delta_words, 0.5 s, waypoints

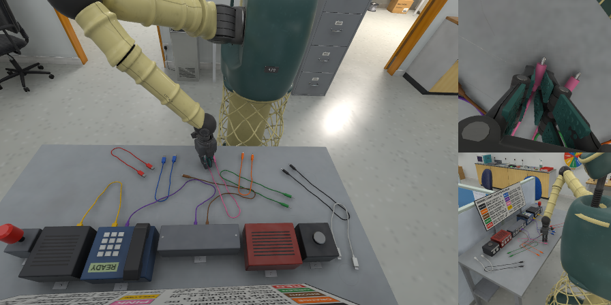R -58 755 570, 0 100 0, 88 0 47, 11. Base. Camera 1593, 5 77 64, 100 -6 0

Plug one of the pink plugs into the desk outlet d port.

R up 27 near 1 cw 7 close 11 B500500500
